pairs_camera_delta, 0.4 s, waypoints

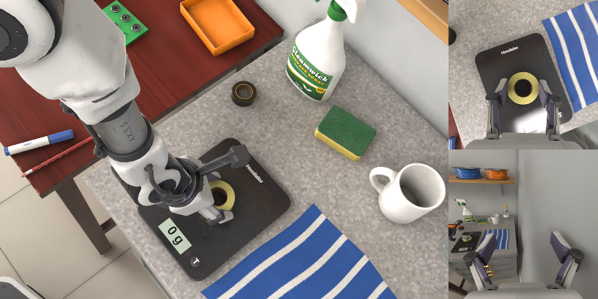R -20 430 220, 82 -35 45, 54 75 -38, 96. L -11 78 814, 39 23 89, 30 88 -36, 56. Camera 829, 8 -40 -91

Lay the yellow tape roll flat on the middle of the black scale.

R: position x=+0 y=+0 z=+1 rotation rx=+0.0 ry=+0.1 rz=+0.0 | L: position x=-1 y=+6 z=+15 rotation rx=-0.1 ry=+0.0 rz=+0.0 grip=-10
